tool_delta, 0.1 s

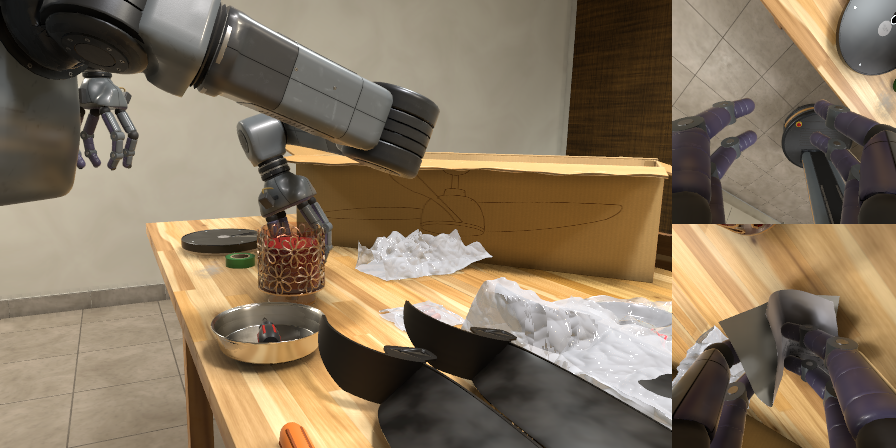R -47 269 1064, 39 91 -12, -87 41 28, 0, tips 22 -12 177, 22 6 177, -22 8 174, -22 -10 178. L -515 86 1232, 0 100 0, 92 0 -38, 69, tips 22 44 176, 22 -44 176, -22 -44 176, -22 44 176. Camera 296, 0 18 98, 100 0 0

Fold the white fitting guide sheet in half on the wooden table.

R500500502516501500500t500525487i500467481m500471485r500535480 L500500500500500500501t500500500i500500500m500500500r500500500
